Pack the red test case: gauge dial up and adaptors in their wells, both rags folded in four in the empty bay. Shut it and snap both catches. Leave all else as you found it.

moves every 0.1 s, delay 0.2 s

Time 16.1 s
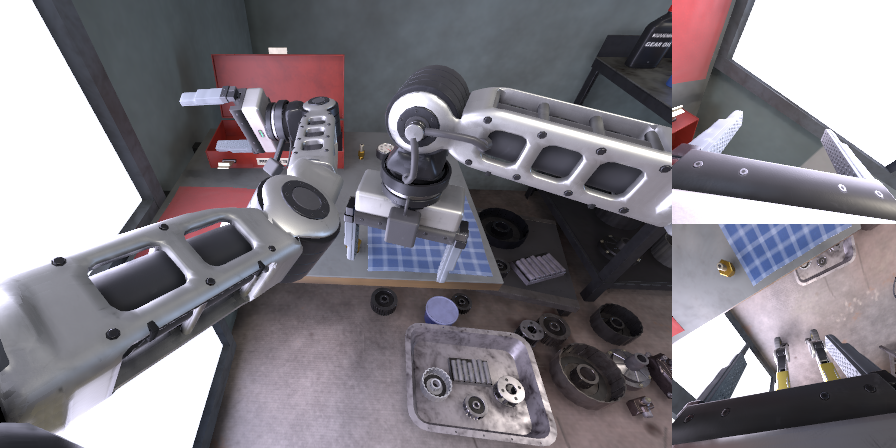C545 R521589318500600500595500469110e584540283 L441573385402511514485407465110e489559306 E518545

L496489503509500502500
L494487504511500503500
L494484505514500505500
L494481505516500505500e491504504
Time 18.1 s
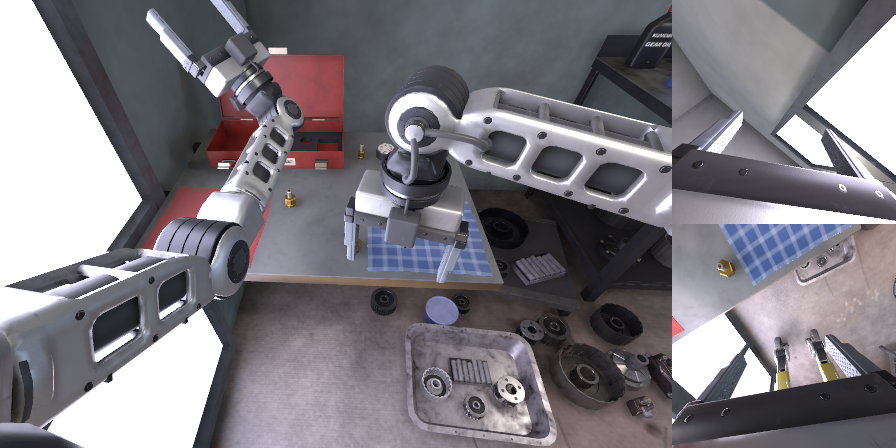C545 R521590318500600500595500469110e584540283 L443529398443426536449498414110e461578307 E518545

L473507496474484525500e481529473
L472507491475482528500e480526472
L475505489475482530500
L483503490475484531500
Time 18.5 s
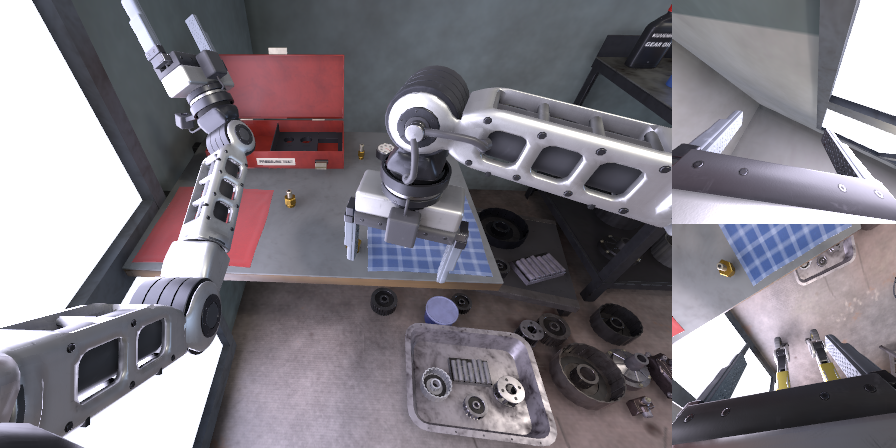C545 R521590318500600500595500469110e584540283 L433532397460425552473455415110e455588299 E518545

L496500492477489531500
L511499496479494530500
L526500499480499529500
L540503501481505528500
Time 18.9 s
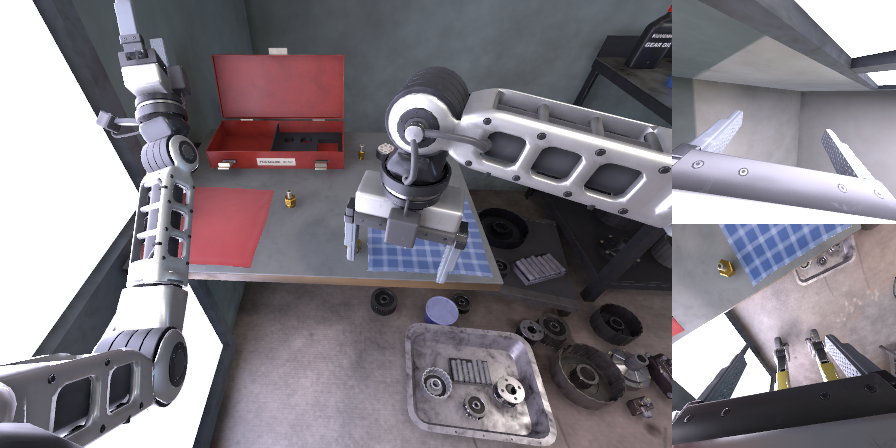C545 R521590318500600500595500469110e584540283 L429533393482434572520425436110e446596287 E518545

L550508500481508526500
L556516498481510525500
L559523494481512524500e478496498
L557530488481512524500e480495499
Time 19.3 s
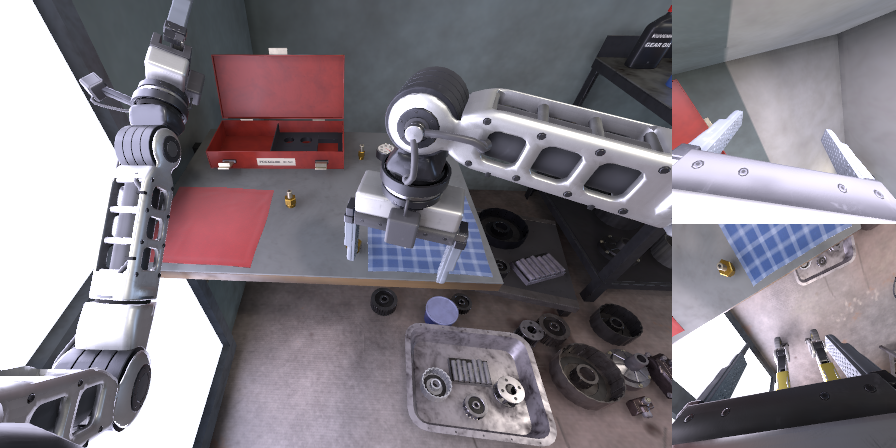C545 R521590318500600500595500469110e584540283 L451536392516460590551425458110e433597282 E518545

L554535483482512523500e479493500
L547540479482511523500e478492501
L539544475482509523500e479491501
L531545471483508523500
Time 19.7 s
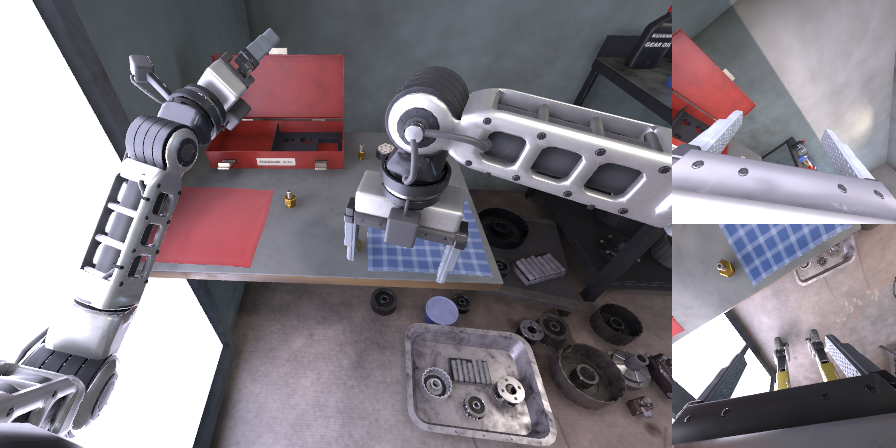C545 R521590318500600500595500469110e584540283 L472549386538491592568435466110e427596282 E518545

L523544468484508523500
R500500500 L516544467485507522500
L509542467486505520500e485492501
L504538468487505519500e485491502
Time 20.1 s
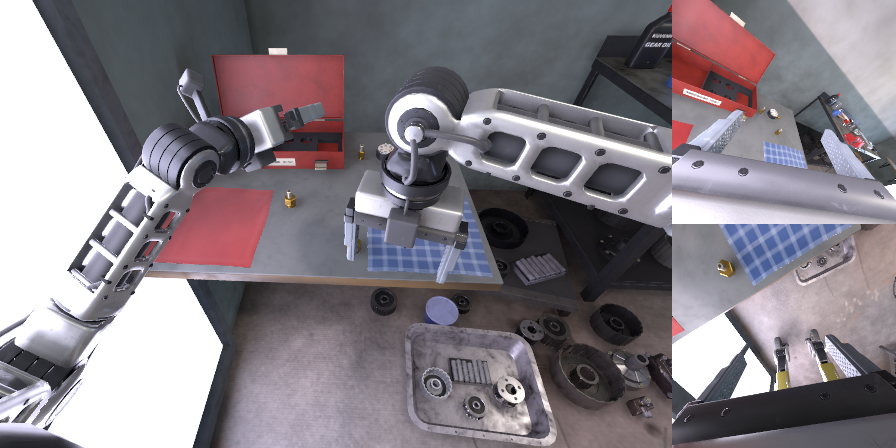C545 R521590318500600500595500469110e584540283 L484569373544529585584455471110e419592282 E518545

L499534469488505519500e488491502
L496530470489504518500e490492501
L494527472491503516500e491494500
L492523475492502514500e492495500
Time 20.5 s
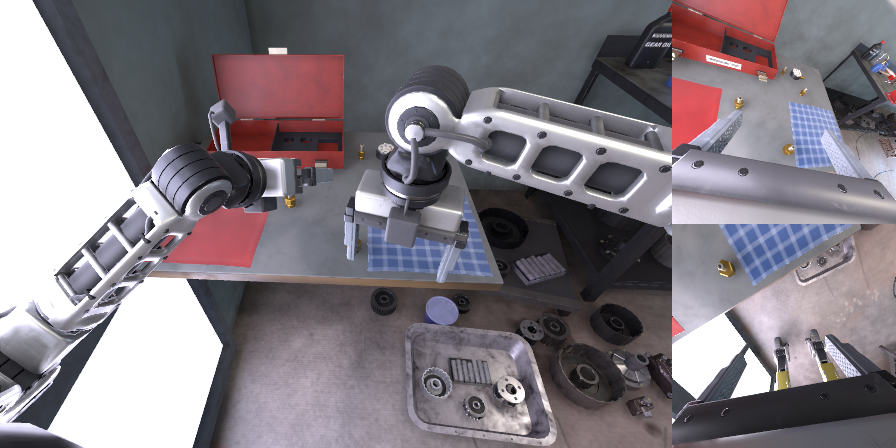C545 R521590319500600500595500469110e584540283 L485585358537556574593476471110e413589282 E518545

L491519478493502512500e493495500
L492515481494502510500e494495500
L493512484495501508500e495496501
L494509487496501507500e497498501
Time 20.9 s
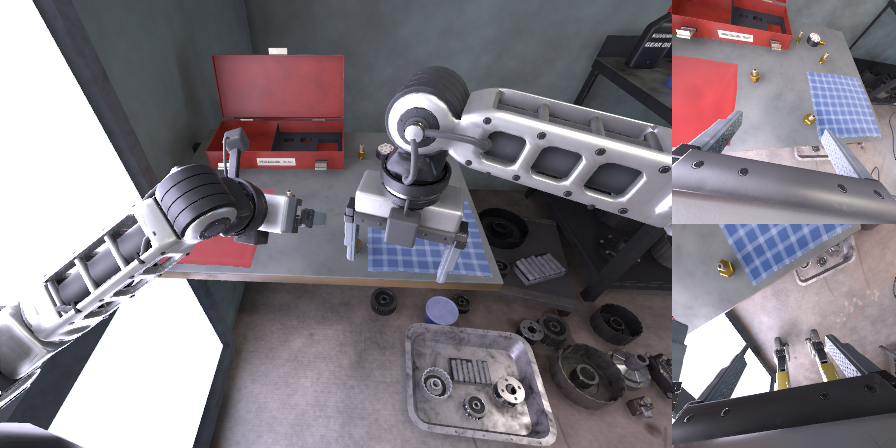C545 R521590318500600500595500469110e584540283 L481595348526571566595493470110e409587281 E518545

L495507491497501505500
L497504495498500503500
L499501498499500501500
hold
